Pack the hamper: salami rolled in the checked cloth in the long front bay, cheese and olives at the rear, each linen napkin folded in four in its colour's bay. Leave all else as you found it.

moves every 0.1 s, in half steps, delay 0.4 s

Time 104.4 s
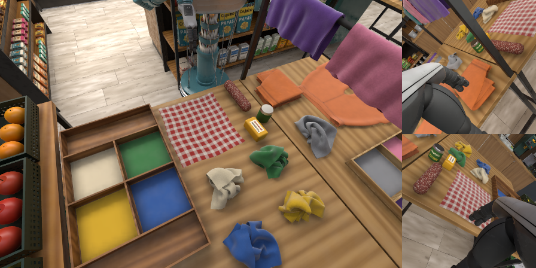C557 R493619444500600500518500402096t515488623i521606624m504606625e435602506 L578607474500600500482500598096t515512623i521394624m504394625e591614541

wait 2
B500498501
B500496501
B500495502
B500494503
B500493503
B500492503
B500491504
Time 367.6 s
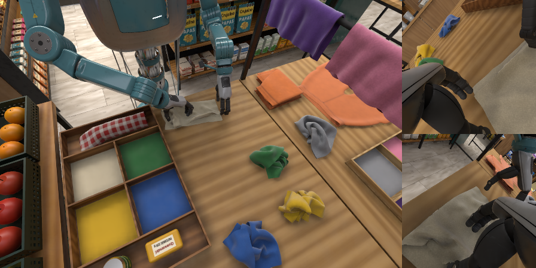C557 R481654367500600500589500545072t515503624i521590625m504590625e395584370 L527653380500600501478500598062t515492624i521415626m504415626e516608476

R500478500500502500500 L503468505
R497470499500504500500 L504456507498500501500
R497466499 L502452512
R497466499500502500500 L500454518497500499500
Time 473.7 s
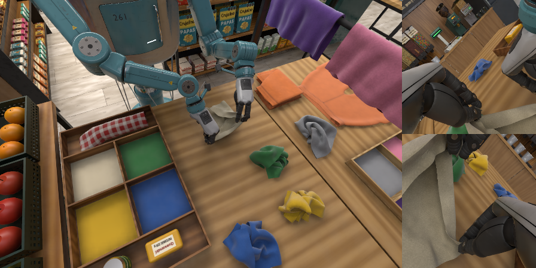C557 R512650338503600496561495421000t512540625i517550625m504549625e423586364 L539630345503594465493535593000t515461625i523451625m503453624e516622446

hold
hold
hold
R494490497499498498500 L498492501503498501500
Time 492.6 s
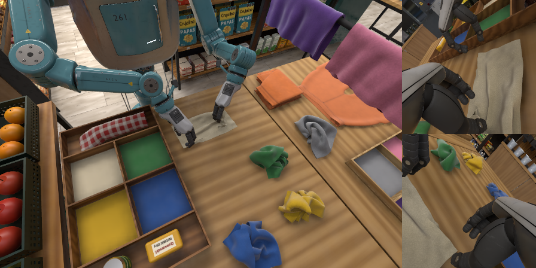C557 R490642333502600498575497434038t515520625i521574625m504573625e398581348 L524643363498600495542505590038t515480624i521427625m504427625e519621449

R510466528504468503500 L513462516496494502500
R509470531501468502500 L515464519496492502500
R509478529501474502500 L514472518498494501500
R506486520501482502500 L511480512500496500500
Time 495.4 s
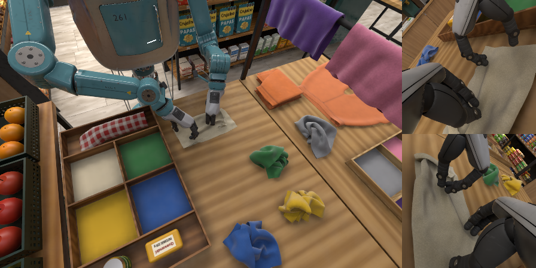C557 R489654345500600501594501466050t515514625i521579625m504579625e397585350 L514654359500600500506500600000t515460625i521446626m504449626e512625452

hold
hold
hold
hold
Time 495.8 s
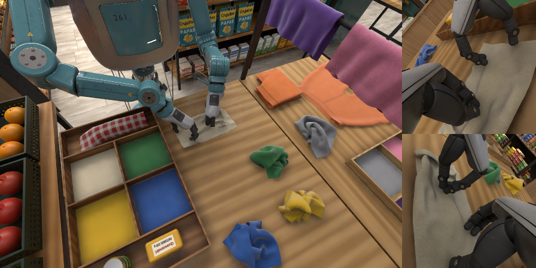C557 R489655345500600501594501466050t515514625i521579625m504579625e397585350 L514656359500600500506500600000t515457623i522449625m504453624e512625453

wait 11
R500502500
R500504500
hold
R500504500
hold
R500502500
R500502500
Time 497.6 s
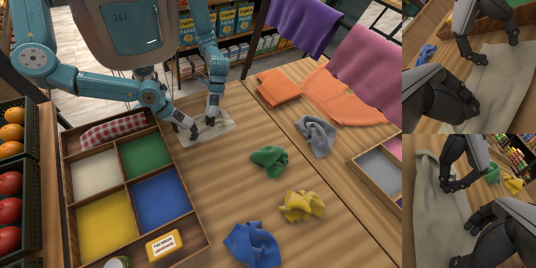C557 R489655345500600501594501466050t515514625i521579625m504579625e397586350 L514656359500600500506500600000t515456623i521448625m505453625e512625453

R500504500
R500504500
R500504500
hold
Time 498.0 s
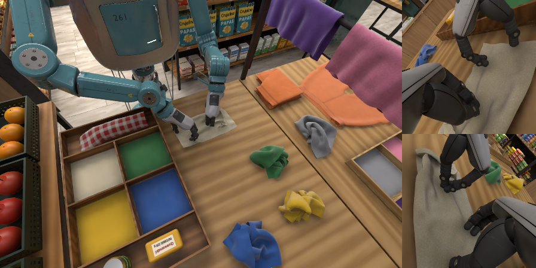C557 R489656345500600501594501466050t515514625i521579625m504579625e397586350 L514656359500600500506500600000t515456623i521448625m505453625e512625453

hold
R500504500 L504500500
L509500500
Rm500501501 L515500499
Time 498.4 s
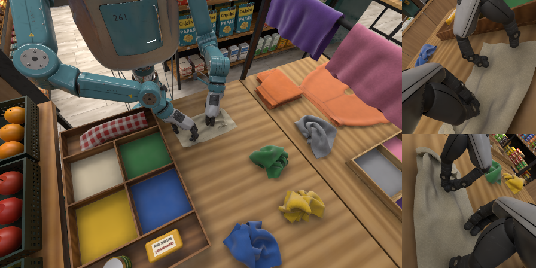C557 R489657345500600501594500466050t515514625i521579625m504579625e397586350 L514656359500600500506500600000t515456623i521448625m505453625e512625453

R498506501 L520500499
L521500498
Rt501501500 L521500498
L521500498
L520500499
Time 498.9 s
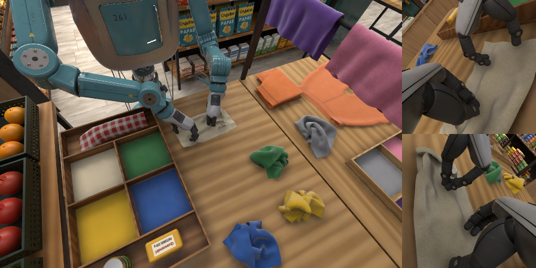C557 R490657345500600501594500466051t515514624i521579625m504579625e397586350 L517656359500600500506500600000t515456623i521448625m505453625e513624452

Rm500502501 L520500499
L521500498
Rt500501500 L521502498
L521502498
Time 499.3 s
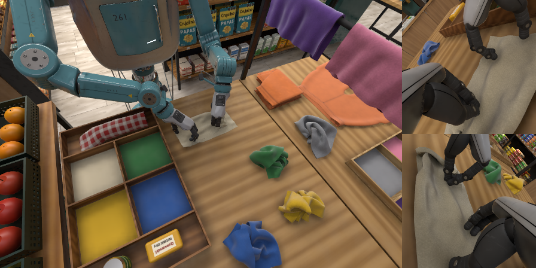C557 R489657345500600500594500466050t515514624i521579625m504579625e397586350 L521655359500600500506500600000t515456623i521448625m505453625e515623452

L521500496
L519500497
Rt501502499m500502500 L520500499
L521500498
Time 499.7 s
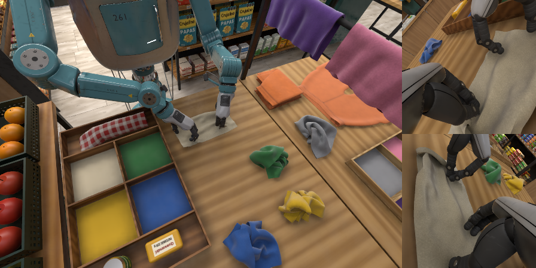C557 R489657345500600500594500466050t515514624i521579625m504579625e397586350 L525656359500600500506500600000t515456623i521448625m505453625e518622452

R500506500t501501500 L521500498
Rm500502501 L520500499
L520500499
L521502498
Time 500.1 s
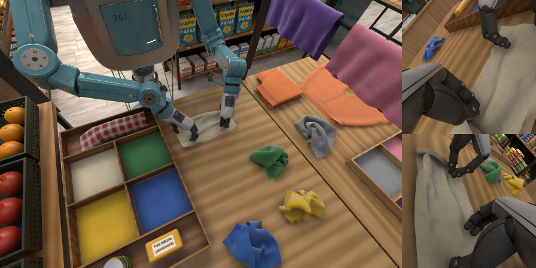C557 R489657345500600500594500466050t515515624i521579625m504579625e397586350 L530656358500600500506500600000t515456623i521448625m505453625e520621451

L521502498
L521502498
Rt500500501m500503501 L521500498
L520500499
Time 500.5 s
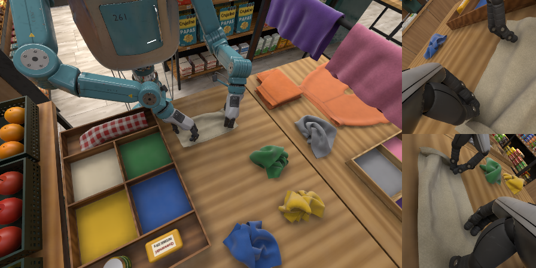C557 R490657345500600501594500466049t515515624i521579625m504579625e397586350 L534656358500600500506500600000t515456623i521448625m505453625e522620450

L515500499
Rt500499500 L512500498
hold
hold
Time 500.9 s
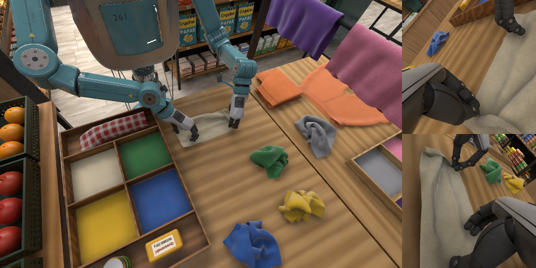C557 R490657345500600501594500466050t515515625i521579625m504579625e397586350 L539656358500600500506500600000t515456623i521448625m505453625e524619449

L500502500
Rm500502501
hold
hold
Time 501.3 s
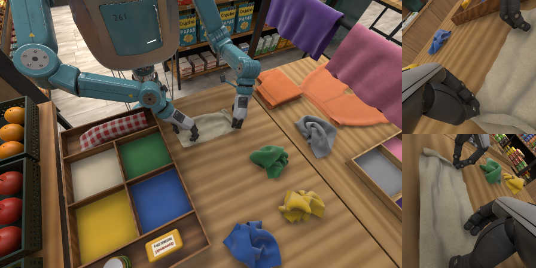C557 R490657345500600501594500466050t515515625i521579625m504580625e397586350 L541656357500600500506500600000t515456623i521448625m505453625e524618449

Rt499499499 L508500498
L519500497
L528500497502500499500
Rt500499500 L530500498
L524498499
Rt500500501 L512494498
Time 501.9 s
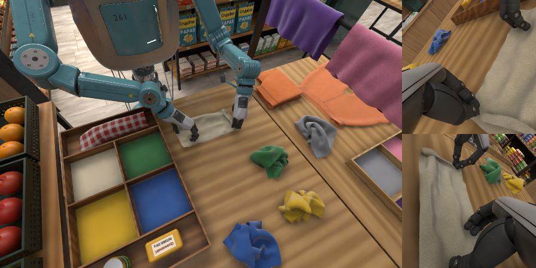C557 R490657345500600500594500466050t515515624i521579625m504580625e397586350 L542656357500600500506500600000t515456623i521448625m505453625e525618449

Rm500502500 L503482501
L499472503
L497470504500498500500
L497474504500494500500m500503497
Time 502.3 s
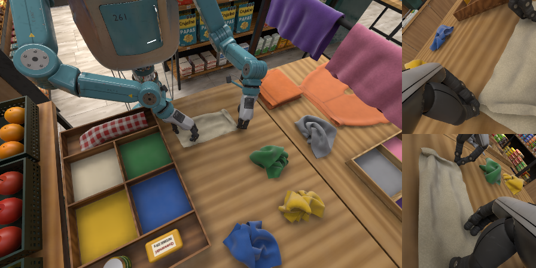C557 R490657345500600500594500466051t515514624i521579625m504579625e397586350 L547655357500600500506500600000t515456623i521448625m505453625e527616447

Rt501500500m500501501 L494480505500492500500
L489482506500492500500m500503498
L485484506500490500500
L481484507500490500500
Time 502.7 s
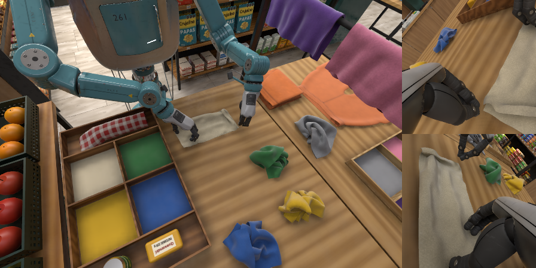C557 R490657345500600501594500466050t515514625i521579625m504580625e397586350 L547650358500600500504500600000t515456623i521448625m505453624e528616448

L478486509500490500500
L475488508500490500500
L471490509501490502500
Rt501500499 L466492509501490502500
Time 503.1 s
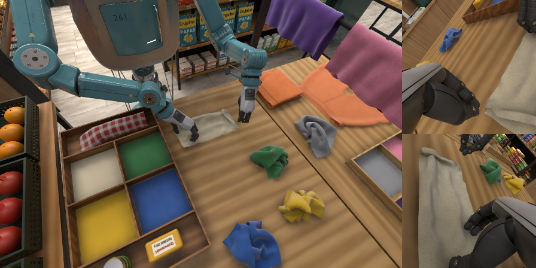C557 R490657345500600501594500466050t515514625i521579625m504580625e397586350 L544646359500600500497500600000t515456623i521448625m504452624e527617449

L464494510500490500500
L464494512502490499500
L469496509502492499500
Rt500500501 L476500506500494500500
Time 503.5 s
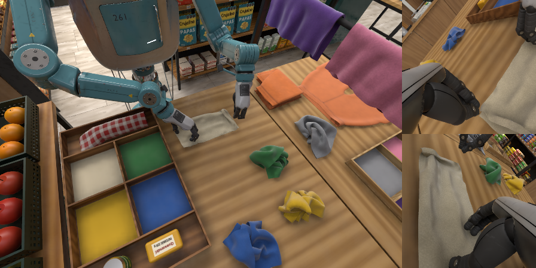C557 R490657345500600501594500466050t515514625i521579625m504580625e397586350 L539643361500600500491500600000t515456623i521448625m504452624e525619451

Rt499500501m500501501 L488502504
hold
hold
hold
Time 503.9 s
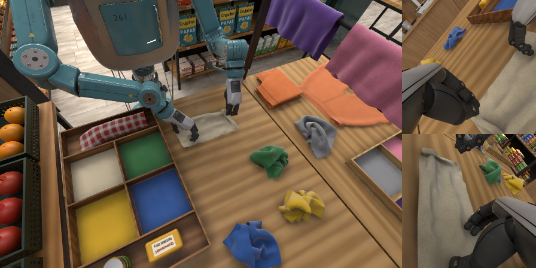C557 R490657345500600500594500466050t516514624i521579625m504580625e397586350 L531642363501600500483500599000t515456623i521448625m504452624e520622453

Rm500501500
L497500499
L487502498500498500500
L474504498500496500500
L463508499500494500500e468512499
L459512499500492500500
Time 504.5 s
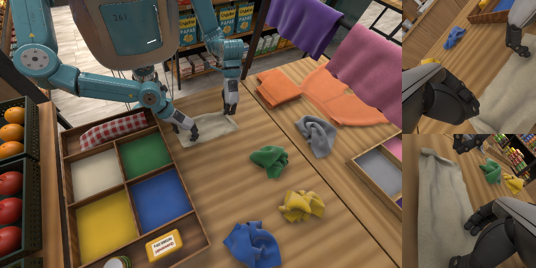C557 R490657345500600500594500466050t515514625i521579625m504579625e397586350 L530642364500600500483500598000t515456623i521448625m504452624e519622453

L461518498500490500500
Rt499499499 L468522499500490500500
L479524502500492500500e485506510
L488524502500494500500e498504513
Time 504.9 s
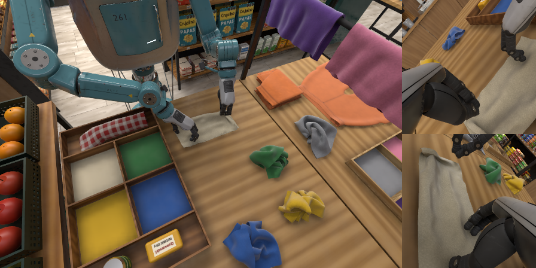C557 R490657345500600501594500466050t515515625i521579625m504579625e397586350 L524643363500600500479500598000t515456623i521448625m504452624e514624453

L496530505500496500500e499504516
L500536504
Rt500500501 L505532504
L506524503
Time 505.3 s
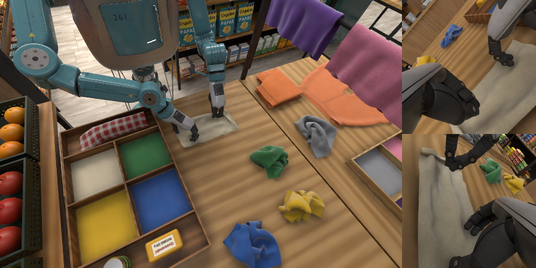C557 R490657345500600501594500466051t515514624i521579625m504580625e397586350 L518648363500600500473500596000t515456623i521448625m504452624e510626454

L505514502
Lm501506498
R498508501
hold
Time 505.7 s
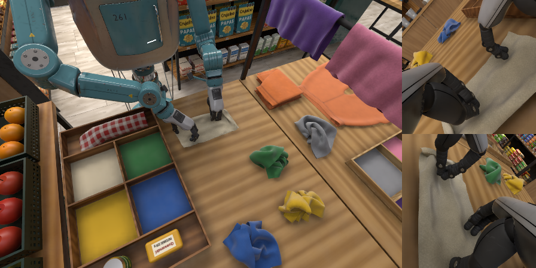C557 R490657345500600500594500466051t515514624i521579625m504579625e397586350 L518654364500600500471500596000t515456623i521448625m504452624e509626457

R498506501 Lm500505497
L503500501
Rm500500501 L508500503
L513500504
L517500507
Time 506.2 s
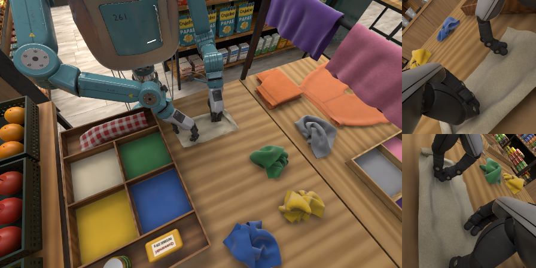C557 R490657345500600501594500466050t515514625i521579625m504580625e397586350 L519656364500600500471500596000t515456623i521448625m505453625e509626457

Rt501500500 L518500509
Rm500501501 L517500507
L517500507
L518502509
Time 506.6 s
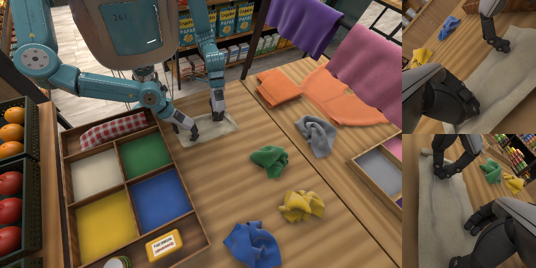C557 R490657345500600500594500466050t515514625i521579625m504579625e397586350 L521655366500600500471500596000t515456623i521448625m505454625e511626458

L518502509
L518500509
Rm500501500 L518500509
L518500509
